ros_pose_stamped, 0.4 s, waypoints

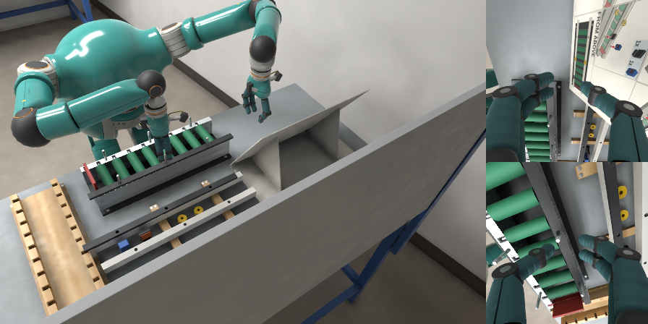R 457 -5 152, 5 0 -100, 96 -28 5, 32, tips 0 -25 145, 12 24 146, -12 24 146. L 486 307 183, -1 0 -100, 100 0 -1, 35, tips 0 27 145, 12 -26 147, -12 -26 147. Base. Camera 1206 -263 984, -53 39 -75, 55 84 5
right_pose: {position: {x: 0.4572, y: -0.0049, z: 0.1523}, orientation: {x: 0.798, y: 0.601, z: 0.022, w: 0.017}}
right_gripper: {position: 0.0319}
right_thumb: {thumb_x: 0.0000, thumb_y: -0.0252, thumb_z: 0.1448}
right_index: {index_x: 0.0115, index_y: 0.0236, index_z: 0.1462}
right_middle: {middle_x: -0.0115, middle_y: 0.0240, middle_z: 0.1463}
left_pose: {position: {x: 0.4856, y: 0.3074, z: 0.1834}, orientation: {x: -0.708, y: -0.706, z: 0.002, w: 0.003}}
left_gripper: {position: 0.0354}
left_thumb: {thumb_x: 0.0000, thumb_y: 0.0267, thumb_z: 0.1454}
left_index: {index_x: 0.0115, index_y: -0.0255, index_z: 0.1469}
left_middle: {middle_x: -0.0115, middle_y: -0.0259, middle_z: 0.1466}
base: {forward: 0.0000, left: 0.0000, turn_left: 0.000}

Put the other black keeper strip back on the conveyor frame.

right_pose: {position: {x: 0.4905, y: -0.0211, z: 0.1459}, orientation: {x: 0.966, y: 0.258, z: 0.012, w: 0.003}}
right_thumb: {thumb_x: 0.0000, thumb_y: -0.0253, thumb_z: 0.1447}
right_index: {index_x: 0.0115, index_y: 0.0233, index_z: 0.1461}
right_middle: {middle_x: -0.0115, middle_y: 0.0241, middle_z: 0.1462}
left_pose: {position: {x: 0.4859, y: 0.3073, z: 0.1835}, orientation: {x: -0.708, y: -0.706, z: 0.002, w: 0.003}}
left_gripper: {position: 0.0352}
left_thumb: {thumb_x: 0.0000, thumb_y: 0.0272, thumb_z: 0.1453}
left_index: {index_x: 0.0115, index_y: -0.0254, index_z: 0.1469}
left_middle: {middle_x: -0.0115, middle_y: -0.0258, middle_z: 0.1465}
base: {forward: -0.0001, left: 0.0000, turn_left: 0.000}
